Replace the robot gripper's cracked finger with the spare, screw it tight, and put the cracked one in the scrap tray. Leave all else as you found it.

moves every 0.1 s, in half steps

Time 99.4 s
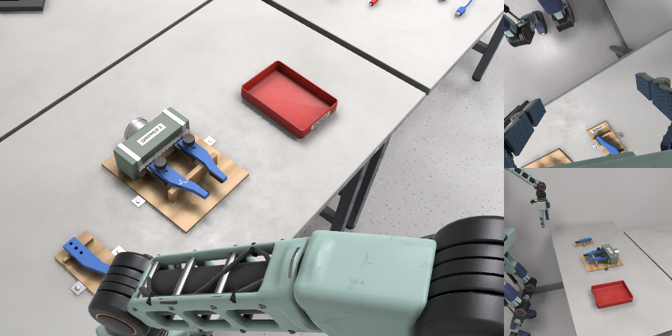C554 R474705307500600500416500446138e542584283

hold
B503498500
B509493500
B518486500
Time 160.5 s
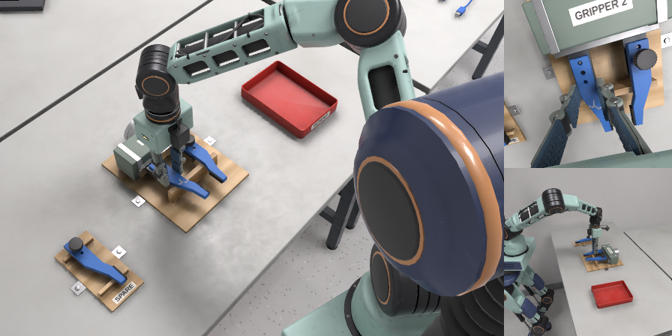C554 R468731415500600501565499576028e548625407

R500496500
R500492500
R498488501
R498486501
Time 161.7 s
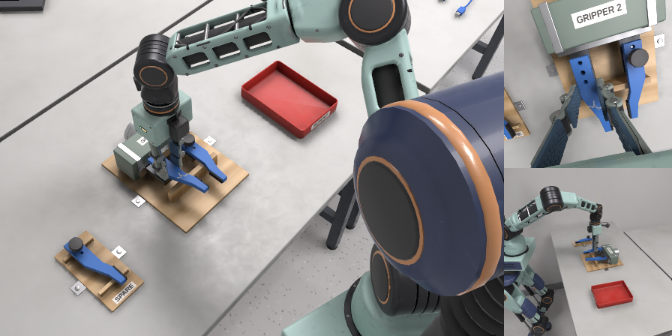C554 R468726415500600501565499576027e549622405

R501484497
R500470500
R502460504
R513456514
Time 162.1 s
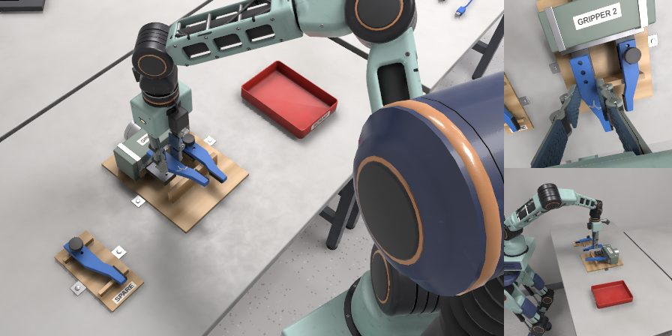C554 R468719416500600501565499576027e550619403

R529458528
R547476547499504498500
R557494559499508498500
R563502567500510500500
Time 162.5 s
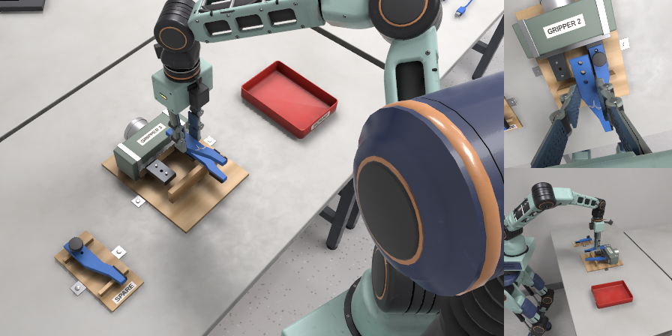C554 R479715427500600501568499574027e558617403

R568502572500512500500e552510511
R571504575500512500500
R572506572500510500500
R572504572502510499500
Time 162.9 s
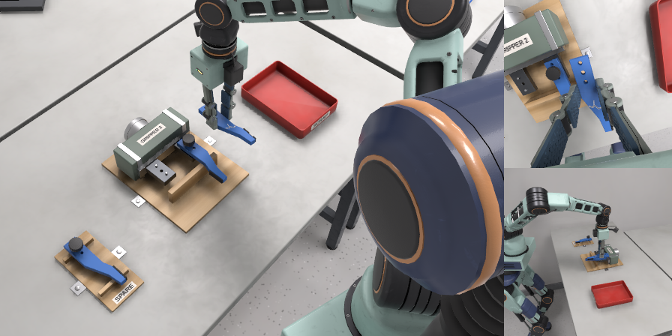C554 R495715443500600500574500568027e569619405

R569502571502510499500
R568502572500512500500
R567502570500512500500
R566502568499510498500
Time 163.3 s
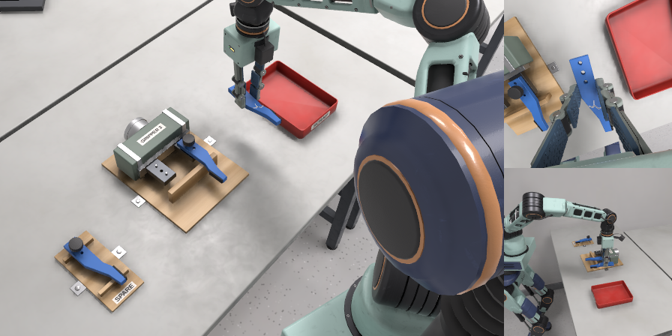C554 R510716458500600500579500561027e576622406

R567502570502510499500e525524510
R569502571502510499500e525526510
R571502570502512499500e520524510
R564508565500510500500
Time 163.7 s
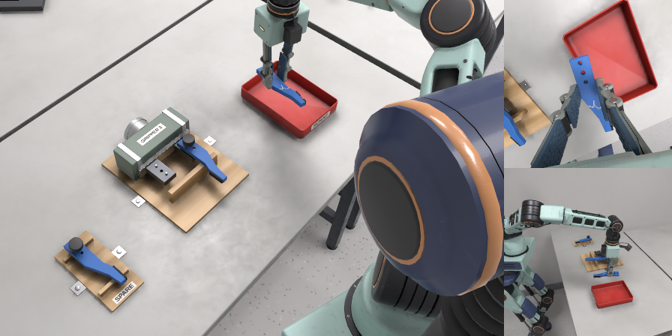C554 R524716473500600500584500554027e581628408

R557518559502508499500
R542538542502506499500
R524554522
R511554508
